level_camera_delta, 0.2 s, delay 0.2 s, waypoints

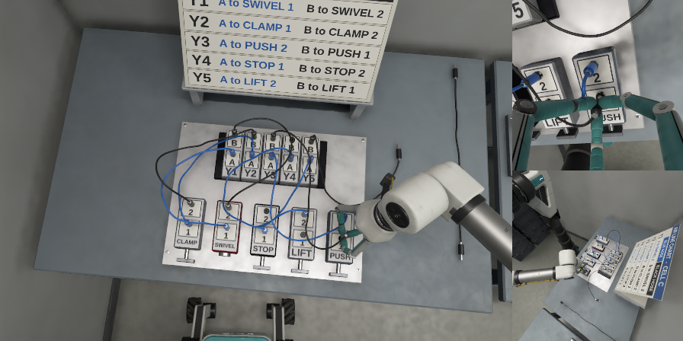R 193 1001 105, -19 98 -7, 67 8 -74, 6, tips 0 -8 198, 7 4 198, -10 5 199. Base. Camera 1083, -1 97 24, 100 1 0

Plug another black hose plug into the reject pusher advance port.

R498504499500500501499t500512496i484491493m520489492 B500500500
